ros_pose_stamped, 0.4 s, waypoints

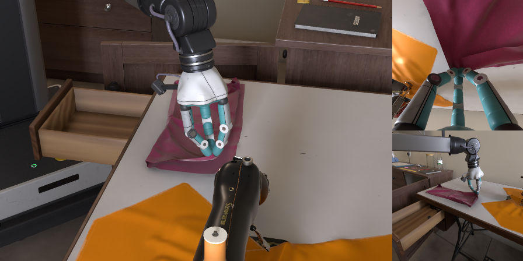R 1106 32 813, 27 1 -96, 0 100 1, 0, tips 0 -7 149, 6 4 148, -6 6 150. Camera 1883 -502 1458, -71 46 -54, 54 84 0
pose: {position: {x: 1.1058, y: 0.0316, z: 0.8133}, orientation: {x: 0.001, y: 0.991, z: 0.003, w: 0.137}}
gripper: {position: 0.0000}
thumb: {thumb_x: 0.0000, thumb_y: -0.0067, thumb_z: 0.1489}
index: {index_x: 0.0057, index_y: 0.0036, index_z: 0.1485}
middle: {middle_x: -0.0060, middle_y: 0.0057, middle_z: 0.1496}

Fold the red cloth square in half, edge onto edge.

pose: {position: {x: 1.1072, y: 0.0322, z: 0.8096}, orientation: {x: 0.001, y: 0.990, z: 0.006, w: 0.140}}
thumb: {thumb_x: 0.0000, thumb_y: 0.0015, thumb_z: 0.1450}
index: {index_x: -0.0019, index_y: -0.0016, index_z: 0.1440}
middle: {middle_x: 0.0041, middle_y: -0.0018, middle_z: 0.1437}
